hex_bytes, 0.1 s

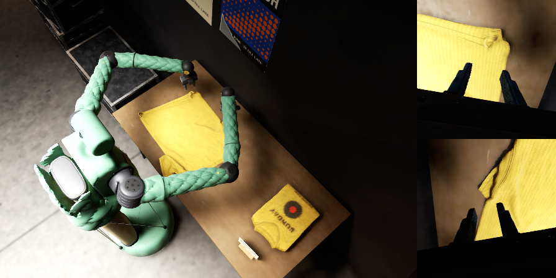R 68 1988 1182, 0 100 0, -47 0 -88, 36. L -187 2004 1400, 0 100 0, 91 0 42, 51. Base. Camera 2184, -3 90 44, 100 3 0

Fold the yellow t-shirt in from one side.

8097FF8357FE7FF71AAD280D7F98367F680289F8A7800800800
